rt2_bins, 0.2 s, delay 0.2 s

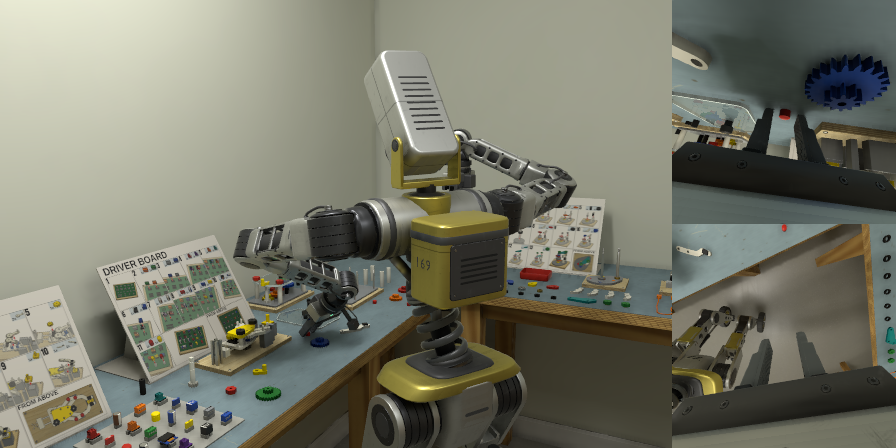R 353 -353 321, 0 0 -100, 38 -92 0, 33. L 485 70 17, 63 23 -74, -35 94 0, 29. Base. Camera -991 786 629, 86 -47 -19, -49 -87 -2

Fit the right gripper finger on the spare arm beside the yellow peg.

0 128 128 128 128 128 128 179 127 121 149 123 143 86 188 128 128 128
